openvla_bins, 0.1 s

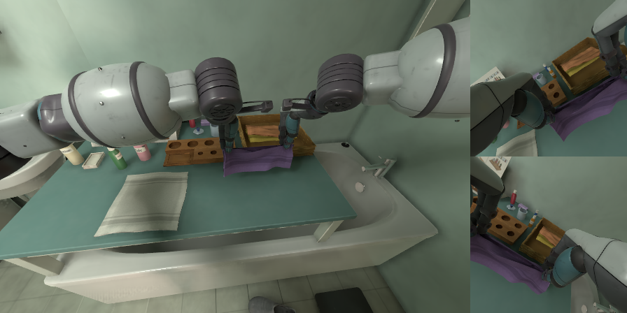R 171 -53 566, -1 74 67, -11 -67 74, 0, tips 22 43 154, 31 63 155, 5 64 154. L -23 -38 550, 0 74 67, 11 67 -74, 0, tips 22 -46 154, 30 -64 155, 6 -62 154. Base. Head -6 41. Camera 527, 0 -75 -66

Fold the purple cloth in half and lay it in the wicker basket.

136 124 131 128 128 128 0 128 128 128 128 128 128 128 128 128 136 124 130 128 128 128 0 128 128 128 128 128 128 128 128 128 128 128 128 128 128
